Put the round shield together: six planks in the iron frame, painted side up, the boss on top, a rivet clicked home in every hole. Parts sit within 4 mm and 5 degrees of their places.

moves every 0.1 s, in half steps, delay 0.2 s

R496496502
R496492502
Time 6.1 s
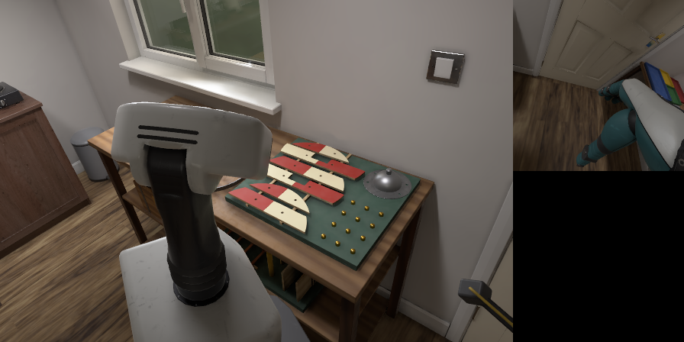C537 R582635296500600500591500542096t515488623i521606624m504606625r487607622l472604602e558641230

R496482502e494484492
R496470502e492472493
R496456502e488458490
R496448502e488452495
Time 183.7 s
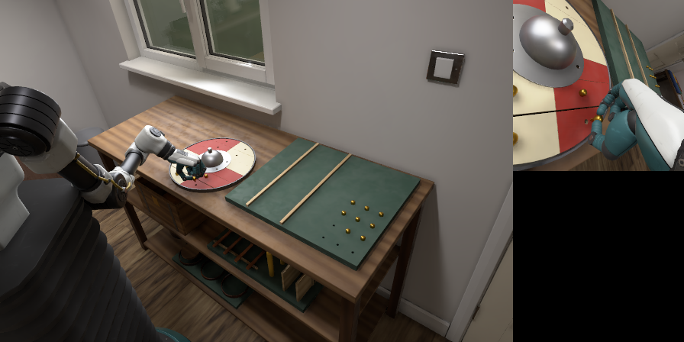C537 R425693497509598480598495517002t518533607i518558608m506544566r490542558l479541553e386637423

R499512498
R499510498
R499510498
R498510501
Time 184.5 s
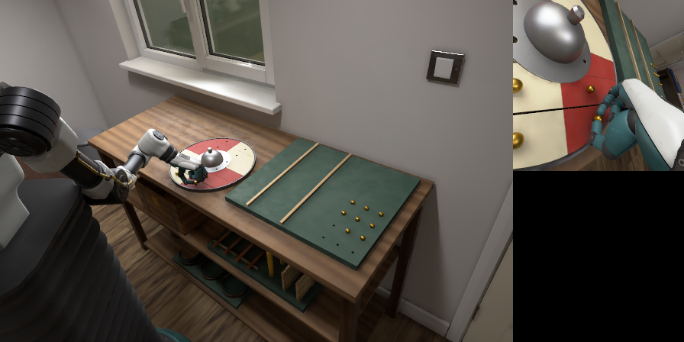C537 R425698497507597477599497517002t518533607i518558608m506544566r490542558l479541553e387635425

R499506498t500503498i501495498
R499498498t500504498m500501499l500500499
R499490498t500505498i501494498m500501498r499500499l500501498
R499488498t500505497i501493497m500501498r499501498
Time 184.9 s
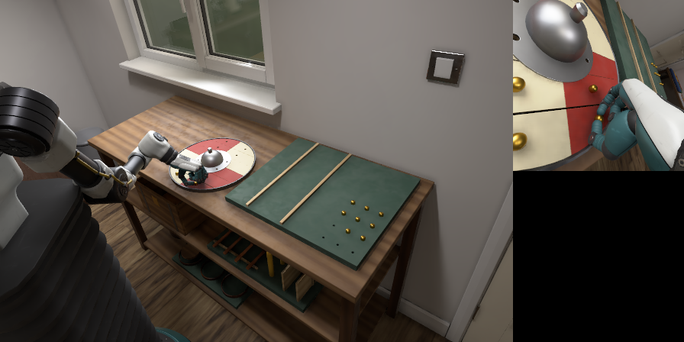C537 R425699497507597477599497516002t518533606i518558608m506544566r490542558l479541553e387635426

Rt500505497i501494497
Rt500504497i501495497m500500499
Rt499505497i501494496
Rt499506497
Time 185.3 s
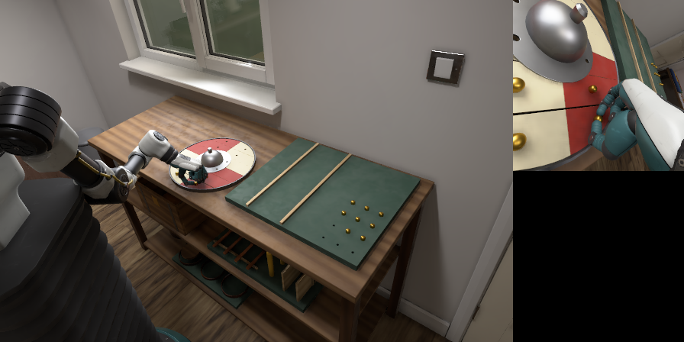C537 R425699497507597477599497517003t518533607i518557608m506545564r490543557l478542551e387635426

R499496498i502493496
Rt500507496i502492495
hold
Ri501492496
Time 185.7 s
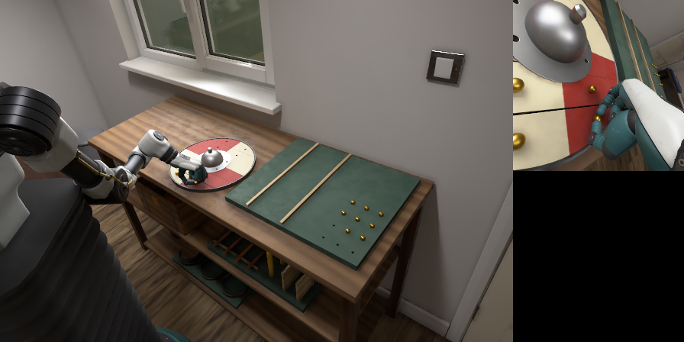C537 R425698497507597477599497517003t518533607i518557608m506545563r490543556l478542551e387635426

Rt499504498i500495498
Rt500501500i500499500
R499496498t500498500i500502500
Rt500496500i500504500
Rt500494500i500508499m500500502r500499501l500499501
Ri499506499m500499505r500499502l500500503
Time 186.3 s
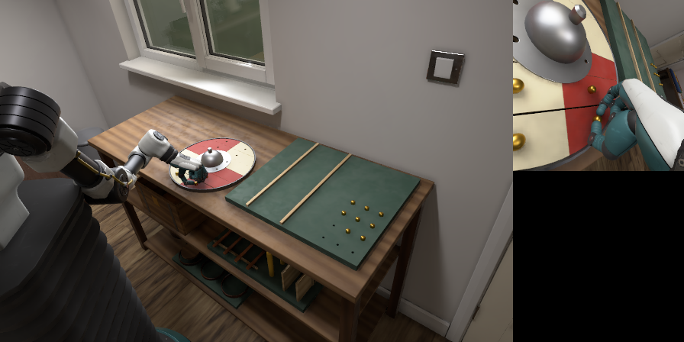C537 R425698497507597477599497517005t518532607i519558609m506545563r490543556l478542551e387635426

R497496499t500500499m500500506r500497504l501498505
Rm500500506r500498507l500499503
R497494499m500500505l501498503
R496490497m500499504r500500504l501499503
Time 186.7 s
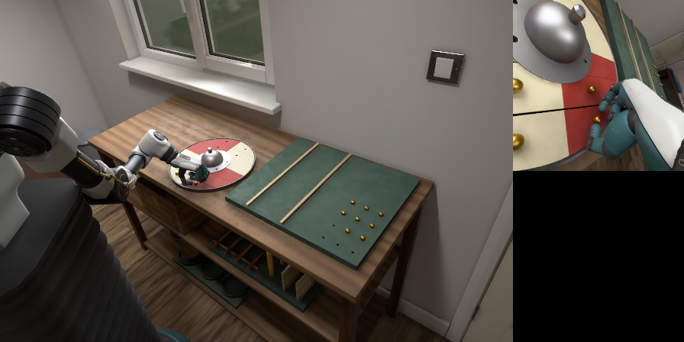C537 R425698497507597477599497517012t518528607i518565608m506544569r490541560l478540555e387635426

R496484497
R499472498m500500502r500500502l500500502
R499460498m500500501r500500501
R499448498
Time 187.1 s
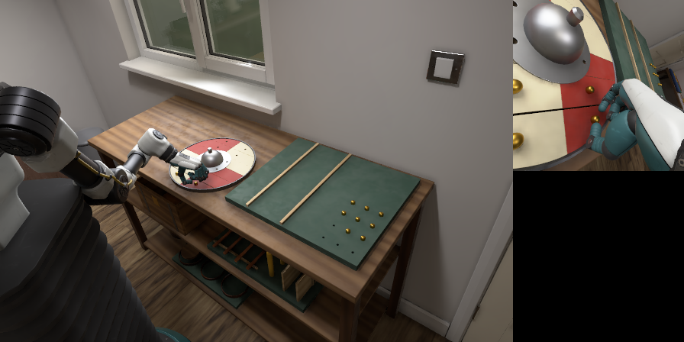C537 R425696497507597477599497517010t518529606i518565608m506543573r490540565l479539558e386635425

R497446499
R497456499
R497472499
R499486498
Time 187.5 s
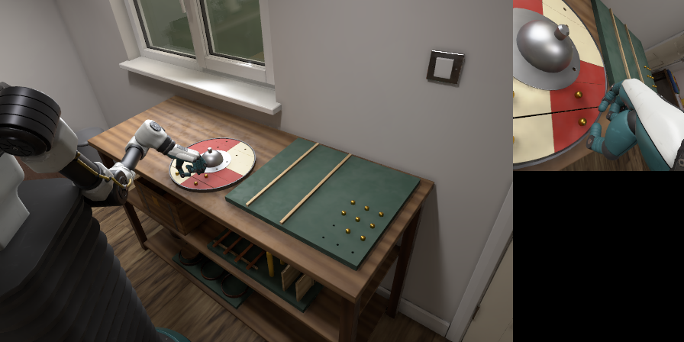C537 R425688497507597477599497517010t518529606i518565608m506543574r490540566l478539559e386636424

hold
hold
hold
B501497500
B504487501
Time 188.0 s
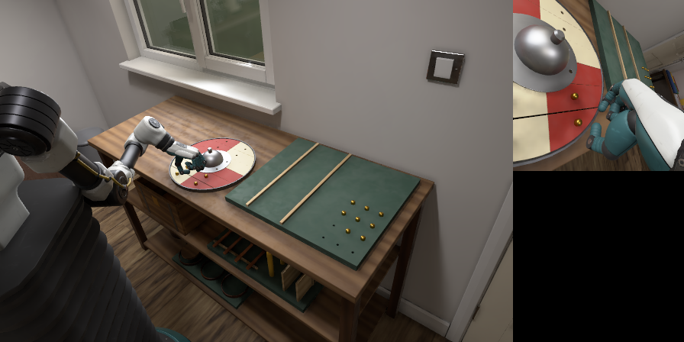C537 R425685497507597477599497517010t518529606i518565608m506543574r490540566l478539559e386636424

B508473501
B511461502
B512456502
B511461502
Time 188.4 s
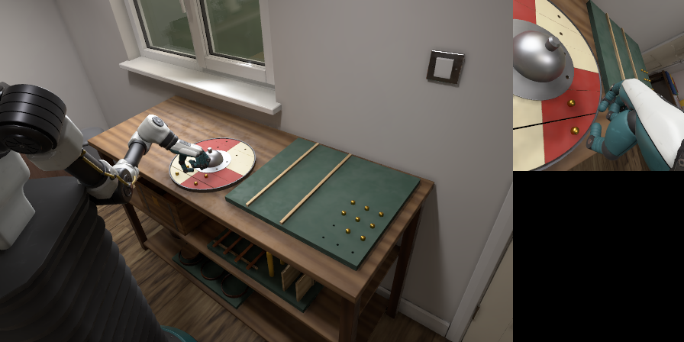C537 R431685499508597477598496517010t518529606i518565608m506543574r490540566l478539559e392636426

B507474501
hold
hold
R483490493
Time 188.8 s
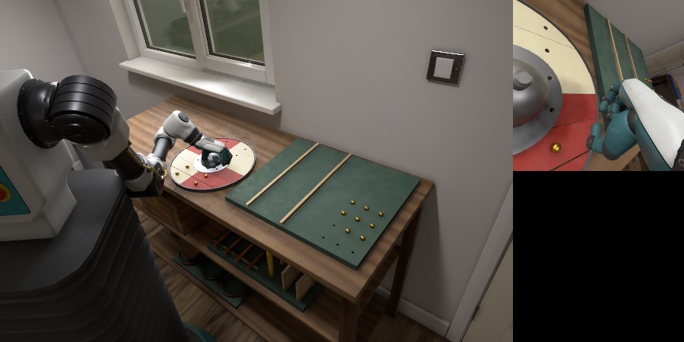C537 R448687504506597477598498517010t518529606i518565608m506543574r490540566l478539559e407636430

hold
hold
hold
hold
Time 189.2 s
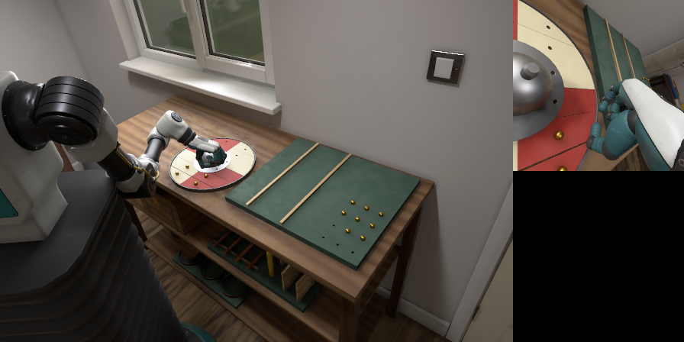C537 R444685503507597477598497517010t518529606i518565608m506543574r490540566l478539559e406636430

hold
hold
hold
hold
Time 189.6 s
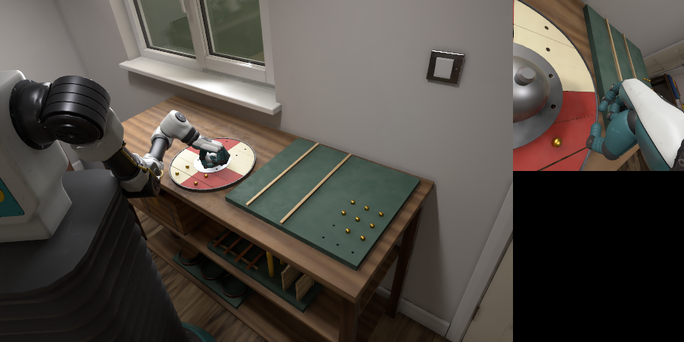C537 R445686504507597477598497517010t518529606i518565608m506543574r490540566l478539559e407636430

R515498490500498500500
R533496478500496500500
R554496462502494499500
R570496453502492499500
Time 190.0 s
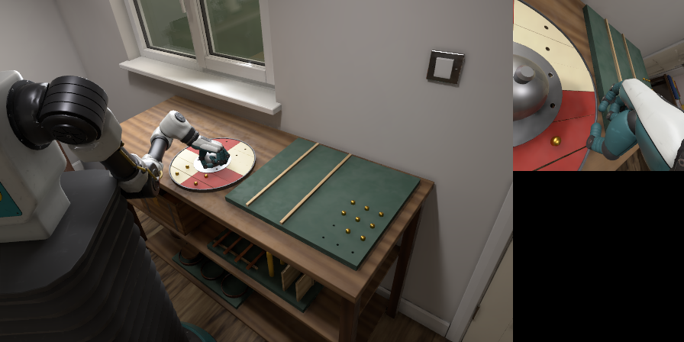C537 R447685503507597477598497518010t518529606i518565608m506543574r490540566l478539559e407636430

R585496443502490499500
R594496438500488500500
R598496434500486500500
R600496433500488500500
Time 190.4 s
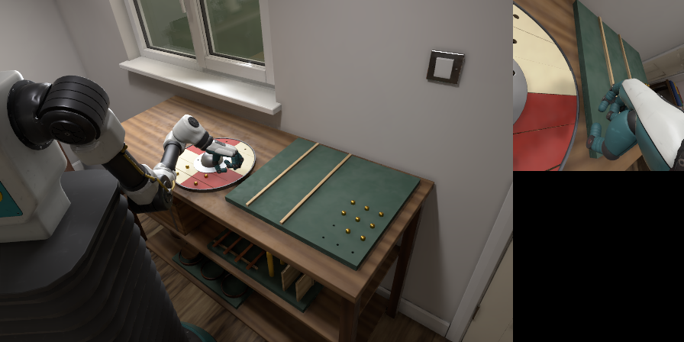C537 R459685495508597478597497522010t518529606i518565608m506543574r490540566l478539559e416641420

R599496436502488499500
R599496436501488497500
R598496437501488497500
R599496436502488499500
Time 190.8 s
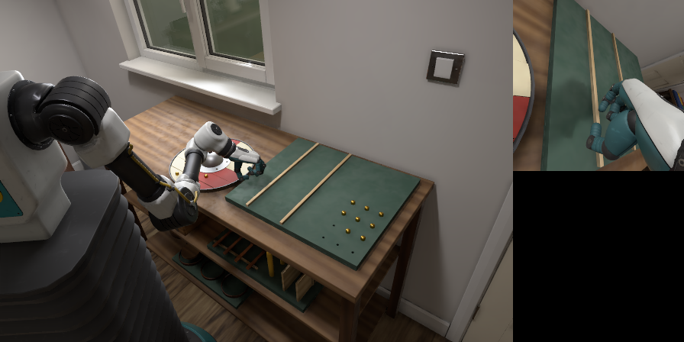C537 R481685481510597480595497532010t518529606i518565608m506543574r490540566l478539559e434642406

R599496436502488499500
R598496434500488500500
R598496437500488500500
R599496436500488500500
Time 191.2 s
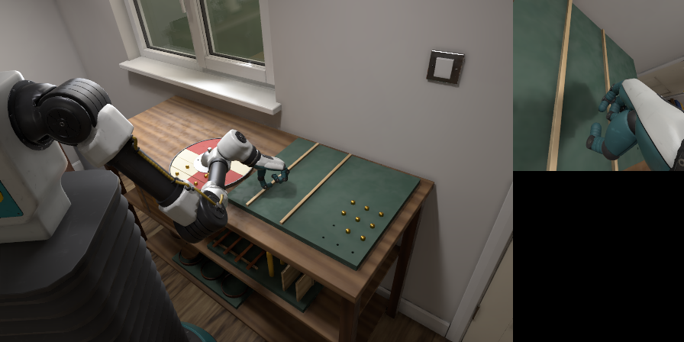C537 R500685469513597481592496539010t518529606i518565608m506543574r490540566l478539559e454635390

R599496436502486499500
R598496437502486499500
R599494436502488499500
R600494437500488500500
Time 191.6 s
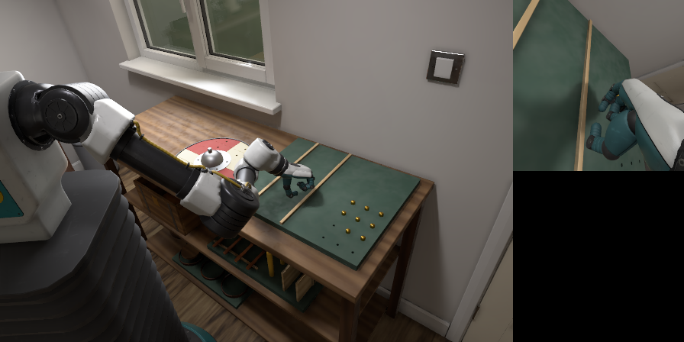C537 R518685458514597482589496546010t518529606i518565608m506543574r490540566l478539559e473618378

R600494437502488499500
R600496437502488499500
R598500437502488499500
R596504438500488500500
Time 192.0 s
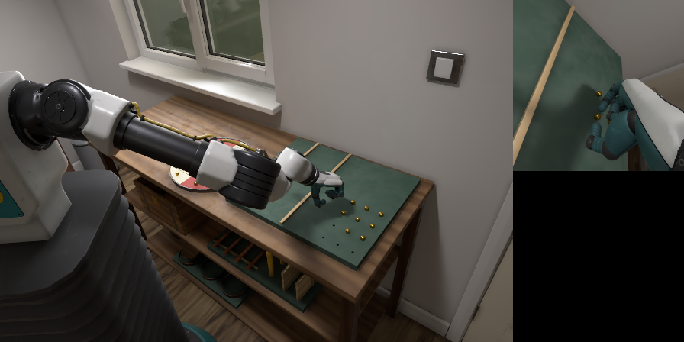C537 R540685444516598485584495554010t518529606i518565608m506543574r490540566l478539559e486597374

R590508439500488500500
R582510445502490499500
R563516457502492499500
R543518470501494497500
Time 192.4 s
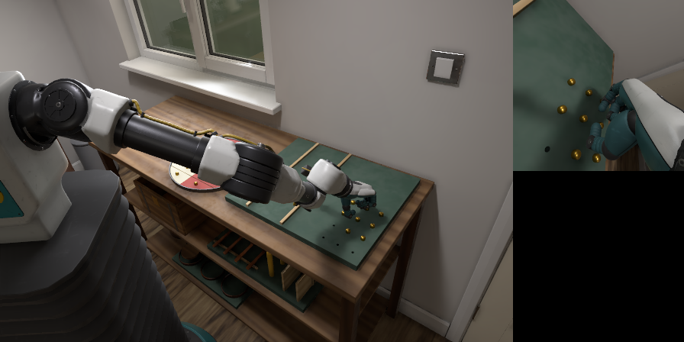C537 R559687433516598486579495561010t518529606i518565608m506543574r490540566l478539559e487594374

R519512485
hold
R496496500
R496494500500500500500
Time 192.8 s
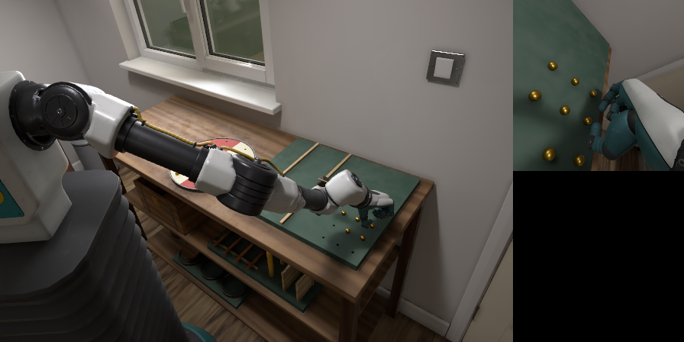C537 R567691427517598488577495564010t518529606i518565608m506543574r490540566l478539559e484603376

hold
hold
hold
hold
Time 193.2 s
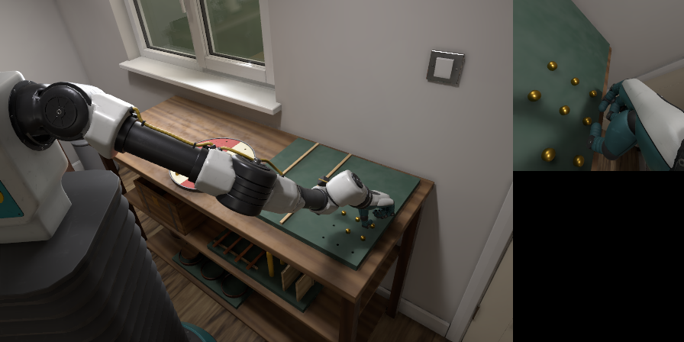C537 R568691427517598488577495564010t518529606i518565608m506543574r490540566l478539559e484603377

hold
R489492501
hold
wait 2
R496504502
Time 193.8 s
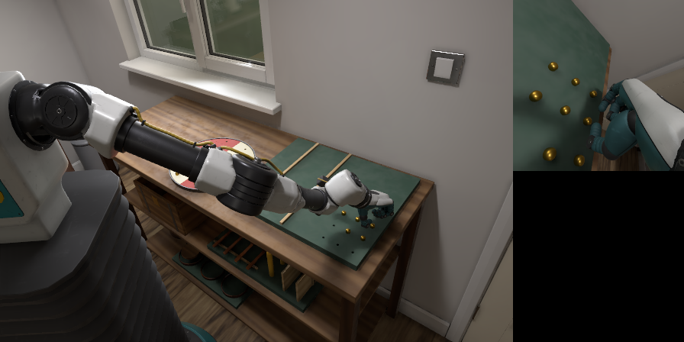C537 R567690428517598488577495564010t518529606i518565608m506543574r490540566l478539559e484603376

R496516502
R496524502
R494522501
R494516501
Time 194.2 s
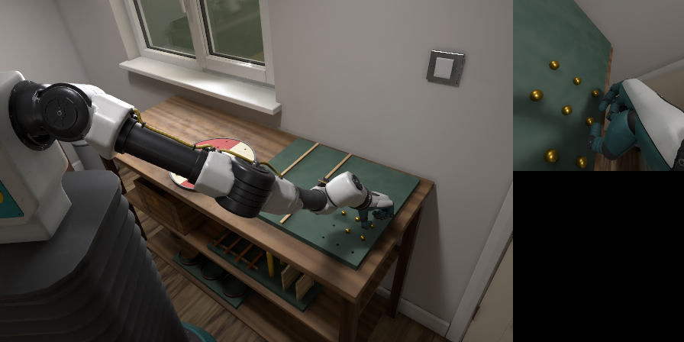C537 R567693428517598488577495564010t518529606i518565608m506543574r490540566l478539559e483605378

R493510499
R494504501
hold
hold
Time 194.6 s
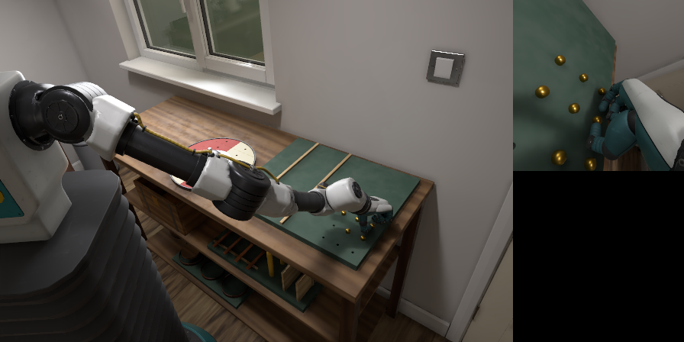C537 R567697428517598488577495564010t518529606i518565608m506543574r490540566l478539559e480610382

Rt500505500i500495500
hold
Ri500495500
Rt500498500i500495500
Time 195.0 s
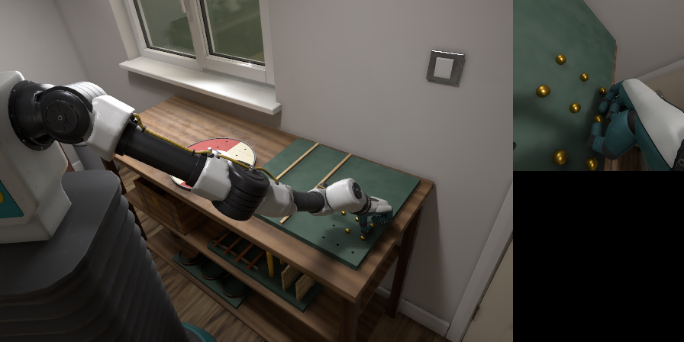C537 R567697428517598488577495564007t517531606i518563608m506543574r490540566l478539559e480611382

Ri501495500
Ri501495500
Ri500495500
Rt501502500i500499500
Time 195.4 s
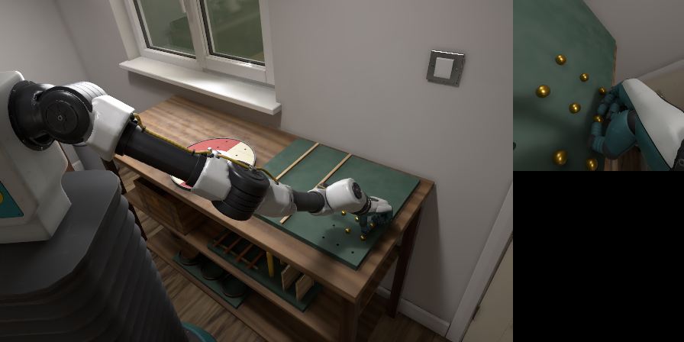C537 R567697428517598488577494564005t517530606i519557608m506543574r490540566l478539559e480611383

Rt501505498i501498498m500500498r500500498l501500498
Rt501508497i501496497m500500497r500500497
R493492499i501495497m500500497r500500497l501501497
R496484500t500505498m500500497r500500497
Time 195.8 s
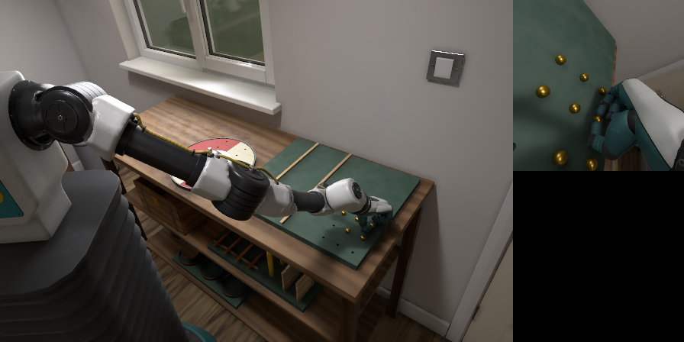C537 R567697428517598488577495564003t518532606i519556608m506543573r490540565l479539558e480611382

R496474502t500503498m500500497r500500497l501501498
R496466502t499500499i500496498m500500497r500500497l500500498
R489458508t499501498m500500497r500500497l500500498
R475454520499496498500t499502498i501495497m500500497r500501497l500500498
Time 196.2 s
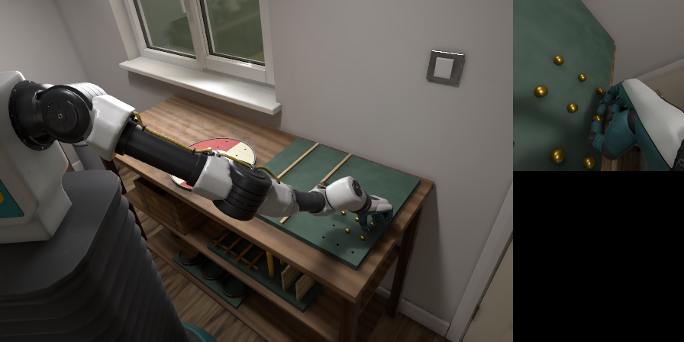C537 R567695428517598488577495564002t518533607i519557608m506543569r490540561l479540555e481609381

R454456533500492500500t499500499i500497498m500500497l500501498
R438464549500488500500t500501499i501496498m500501498
R422472562500486500500m500501498r500501499l500501499
R413480571500484500500t500503498i501495497r500501499l500501499
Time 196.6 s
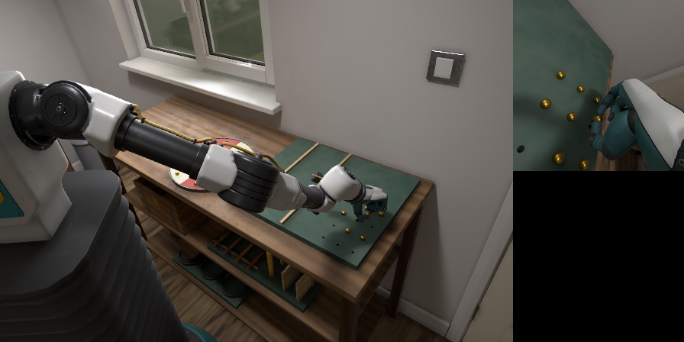C537 R564689431518598488575494566003t518532606i518557608m506544565r490541558l478540553e485600375

R407486577499484503500r500501499
R405492578499482503500t499504498i501494497r500501499
R407494577500482500500m500501499r500501499
R407496577500482500500t499503498
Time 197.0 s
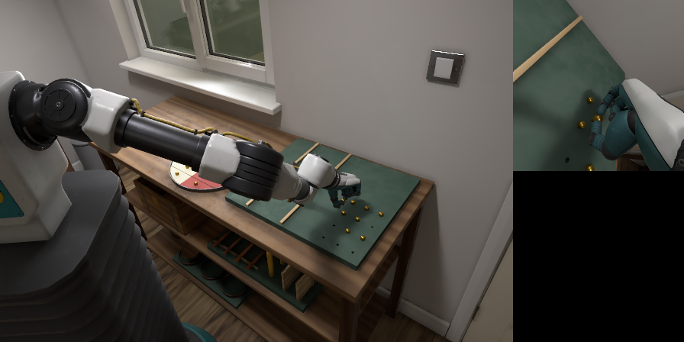C537 R549685444519598490568494573003t518533606i519557608m506545564r490542557l478542552e488593374

R408494578501482502500t500500499i501496498
R408496578501482502500t499499499m500499501
R409496580500482500500m500499502r500500501l501499501
R409498580500484500500i500497499m500499502
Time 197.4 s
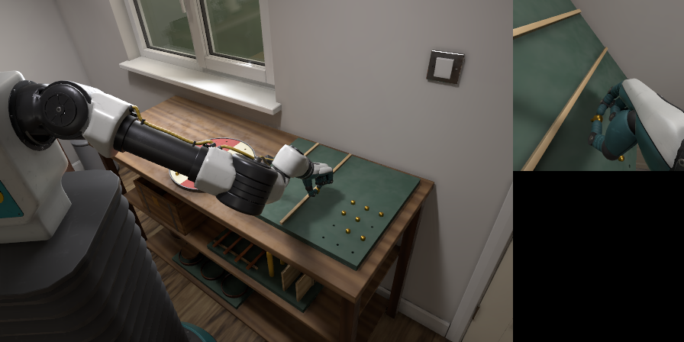C537 R531685459520598492559495580003t518533606i519557608m506545563r490543556l478542551e484601375

R409496580500482500500t500501499i500498499m500500502r500499502
R408498578500482500500
R409496580500482500500t500503499i500496499l500500501
R408498578500482500500
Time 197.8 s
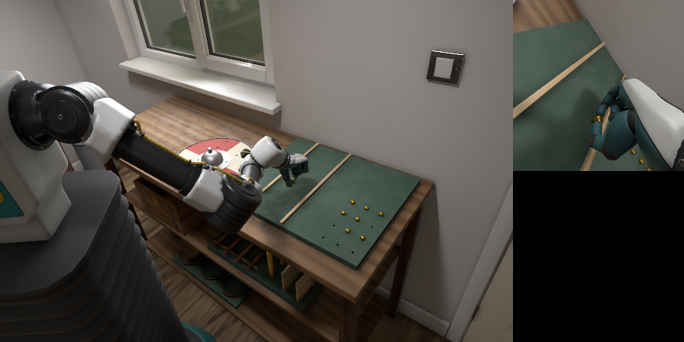C537 R512685476521598495548495587004t517531606i519556608m506544565r490542558l479541552e475617380

R411496579500482500500
R408498578500482500500
R411498579500484500500
R410498578500484500500
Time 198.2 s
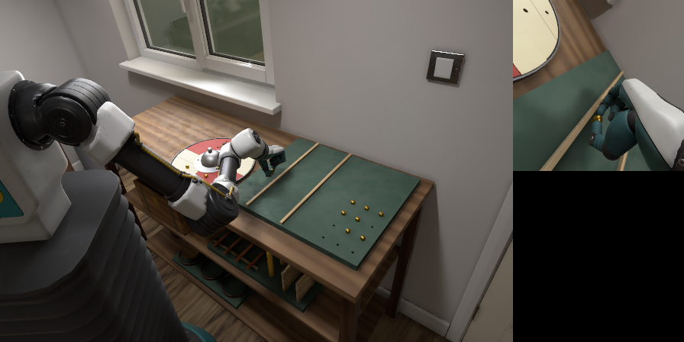C537 R495685492521598497537495593003t517533607i518557609m507545566r490542559l478541553e461631390

R410496578500482500500
R410496578500482500500
R410500578502482499500
R410504578502482499500
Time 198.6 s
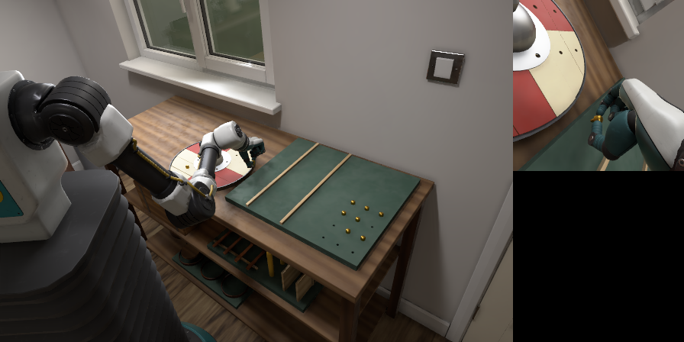C537 R478685507521598499526495596003t517533607i518557609m507545566r490542559l478541553e445638404

R412510574500484500500
R420514570500486500500
R431520557501488502500
R447522542503490501500i501495497
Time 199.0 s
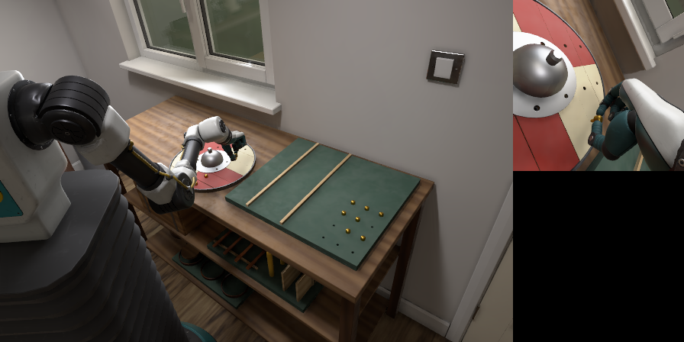C537 R461687522522598501516495599003t517533607i518557609m507545566r490542559l478541553e431640418

R466518525502492499500t500502498i501494496r500501499
R483510511i501495497m500500499l500500499
Rt500501499
Rm500499500
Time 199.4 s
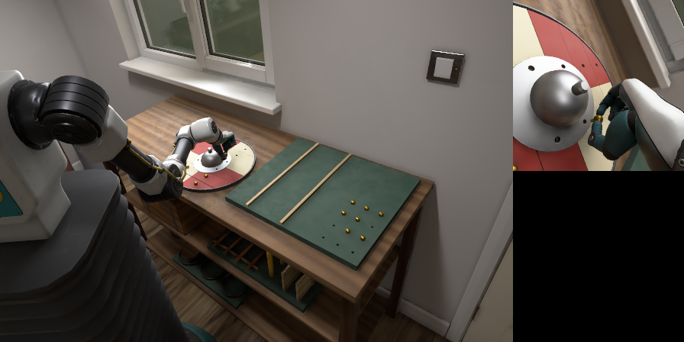C537 R452691530522598503509495599003t518533606i518557609m507545566r490542558l478541553e423637427

Rm500500501l501500501
Rr499499501
hold
R501496497
R503498496
R503498496
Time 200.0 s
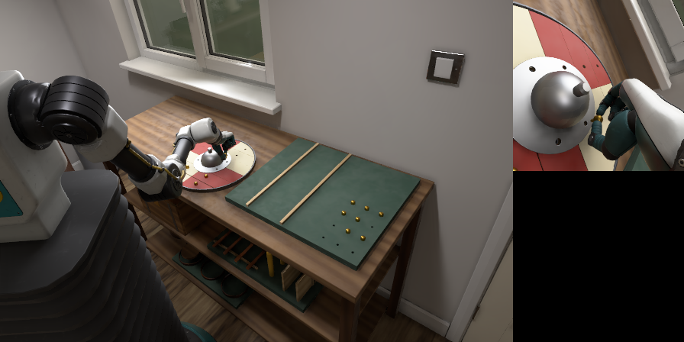C537 R452691530522598503509495599003t518532607i518557609m507544566r490542559l479541553e422637427

hold
hold
hold
R496504497499500498500
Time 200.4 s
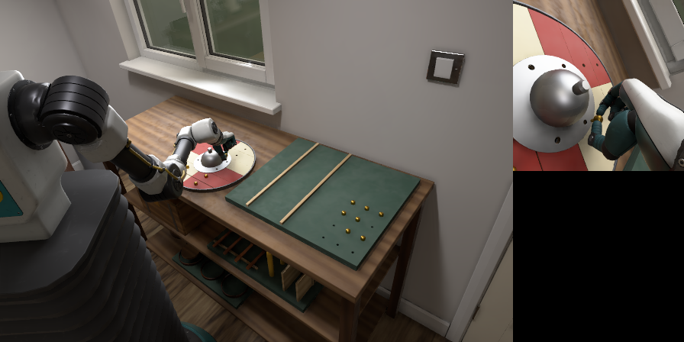C537 R452692530521598503509495599003t518532607i518557609m507544566r490542559l479541553e422637427

R495510496498500496500
R495514496
R496512497501502497500
R497510499
R497510499
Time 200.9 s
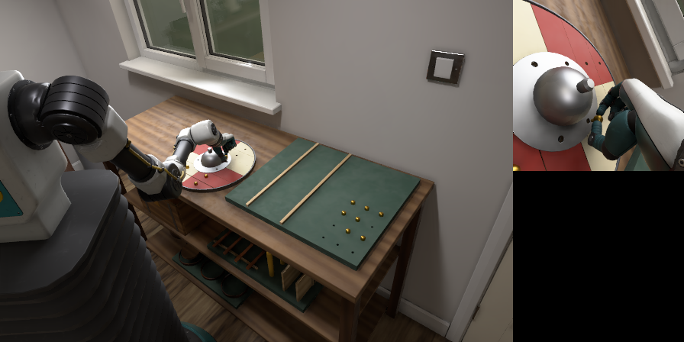C537 R452694529523597502509496599003t518532607i518557609m507544566r490542559l479541553e422637427

R499510498
R499512498
R499514498
R499512498
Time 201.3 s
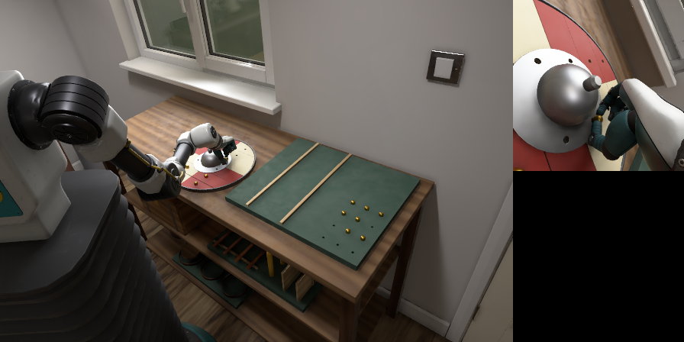C537 R452697529524597503510495599003t518532607i518557609m507544566r490542559l479541553e421637428

R498510496t499502498
Ri501494497m500500499r500501499l500500499
R499498498t499503498r500501498
R498490496t499504498i501493497m500500498l500501498
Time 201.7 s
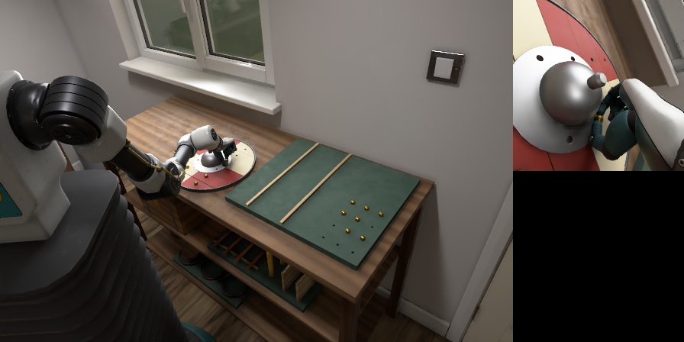C537 R452698529524597503510494599003t518532606i518557608m507544566r490542559l479541553e421637428

Rr500501498
R499490498i502492495m500501498
Rt500505497i502491495
hold
